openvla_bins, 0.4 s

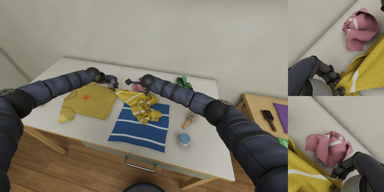R 16 -16 793, 0 66 75, 10 -75 66, 5, tips 14 39 123, 23 59 125, 5 58 124, -10 43 56, -22 41 51. L -197 -44 815, 0 66 75, -41 69 -60, 1, tips 21 -40 123, 23 -58 125, 5 -54 124, -10 -43 56, -22 -42 51. Base. Head 0 49. Camera 651, 0 -66 -75

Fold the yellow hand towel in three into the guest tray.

127 116 120 128 128 128 0 128 128 128 128 128 128 128 128 128 128 128 128 128 128 128 128 128 128 128 128 128 1 128 128 128 128 128 128 128 128 128 128 128 128 128 128 128 128 128 128 128 128
